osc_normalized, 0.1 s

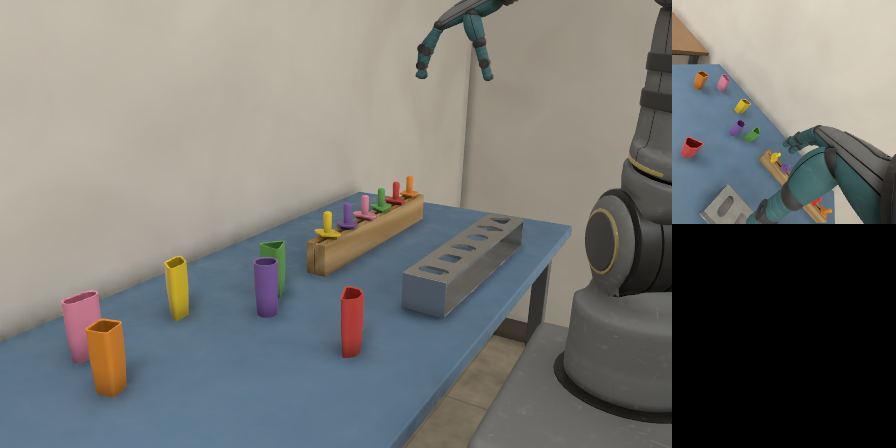R 352 -202 402, 0 0 -100, 100 0 0, 81, tips 13 -10 103, 20 89 104, 5 89 105. Base. Camera 44 637 452, 49 -82 -30, -86 -52 1

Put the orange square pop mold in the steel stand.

[0.001, 0.003, 0.000, 0.000, 0.000, 0.000, -1.00, 0.000, 0.000, 0.000, 0.000, 0.000, 0.000, 0.000, 0.000, 0.000, 0.108, 0.030, -0.007]
